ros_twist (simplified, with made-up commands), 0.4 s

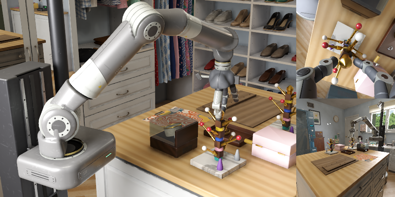R 398 526 232, 0 0 -100, -7 100 0, 36, tips 0 -30 175, 30 124 157, 0 29 178, -30 125 157. Base. Camera 870 -889 823, -46 82 -34, 88 48 -2

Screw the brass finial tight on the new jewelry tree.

twist: {linear: {x: 0.000, y: -0.001, z: 0.000}, angular: {x: 0.01, y: 0.00, z: 1.97}}
gripper: {position: 0.036}
thumb: {thumb_x: 0.000, thumb_y: 0.000, thumb_z: 0.000}
index: {index_x: 0.000, index_y: 0.000, index_z: 0.000}
middle: {middle_x: 0.000, middle_y: 0.000, middle_z: 0.000}
ring: {ring_x: 0.000, ring_y: 0.000, ring_z: 0.000}
cmd_vel: {linear: {x: 0.000, y: 0.000}, angular: {z: 0.000}}
